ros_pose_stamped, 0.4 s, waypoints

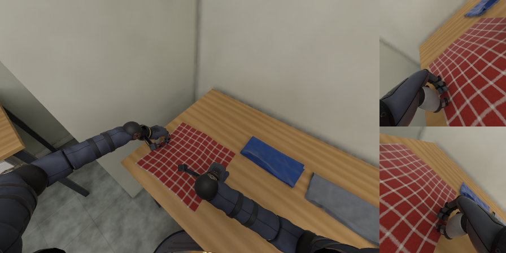R 385 -95 16, 3 -2 -100, 84 -54 3, 13, tips 15 32 125, 24 61 126, 6 60 126, -10 40 66, -21 39 60. L 562 134 16, 2 -2 -100, -72 69 -3, 13, tips 15 -32 125, 24 -60 126, 7 -60 125, -10 -40 66, -21 -39 60. Base. Head 0 50. Camera 125 1 671, 64 0 -76, 0 -100 0
right_pose: {position: {x: 0.3852, y: -0.0953, z: 0.0158}, orientation: {x: 0.877, y: 0.481, z: 0.007, w: 0.013}}
right_gripper: {position: 0.0131}
right_thumb: {thumb_x: 0.0148, thumb_y: 0.0323, thumb_z: 0.1246}
right_index: {index_x: 0.0236, index_y: 0.0605, index_z: 0.1255}
right_middle: {middle_x: 0.0062, middle_y: 0.0601, middle_z: 0.1255}
right_ring: {ring_x: -0.0096, ring_y: 0.0400, ring_z: 0.0662}
right_little: {little_x: -0.0212, little_y: 0.0390, little_z: 0.0597}
left_pose: {position: {x: 0.5620, y: 0.1343, z: 0.0158}, orientation: {x: -0.392, y: 0.920, z: -0.013, w: 0.005}}
left_gripper: {position: 0.0129}
left_thumb: {thumb_x: 0.0150, thumb_y: -0.0322, thumb_z: 0.1248}
left_index: {index_x: 0.0237, index_y: -0.0599, index_z: 0.1255}
left_middle: {middle_x: 0.0065, middle_y: -0.0603, middle_z: 0.1252}
left_ring: {ring_x: -0.0096, ring_y: -0.0400, ring_z: 0.0658}
left_little: {little_x: -0.0213, little_y: -0.0392, little_z: 0.0598}
base: {forward: 0.0000, left: 0.0000, turn_left: 0.000}
head: {pan: 0.000, tilt: 0.872}

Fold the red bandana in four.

right_pose: {position: {x: 0.3863, y: -0.0964, z: 0.0124}, orientation: {x: 0.877, y: 0.481, z: 0.006, w: 0.015}}
right_gripper: {position: 0.0009}
right_thumb: {thumb_x: 0.0160, thumb_y: 0.0417, thumb_z: 0.1216}
right_index: {index_x: 0.0231, index_y: 0.0553, index_z: 0.1237}
right_middle: {middle_x: 0.0062, middle_y: 0.0549, middle_z: 0.1233}
right_ring: {ring_x: -0.0097, ring_y: 0.0400, ring_z: 0.0635}
right_little: {little_x: -0.0213, little_y: 0.0395, little_z: 0.0576}
left_pose: {position: {x: 0.5629, y: 0.1339, z: 0.0135}, orientation: {x: -0.392, y: 0.920, z: -0.013, w: 0.005}}
left_gripper: {position: 0.0001}
left_thumb: {thumb_x: 0.0154, thumb_y: -0.0407, thumb_z: 0.1225}
left_index: {index_x: 0.0232, index_y: -0.0554, index_z: 0.1244}
left_middle: {middle_x: 0.0059, middle_y: -0.0564, middle_z: 0.1241}
left_ring: {ring_x: -0.0096, ring_y: -0.0404, ring_z: 0.0633}
left_little: {little_x: -0.0213, little_y: -0.0392, little_z: 0.0578}
base: {forward: 0.0001, left: 0.0000, turn_left: 0.000}
head: {pan: 0.000, tilt: 0.875}
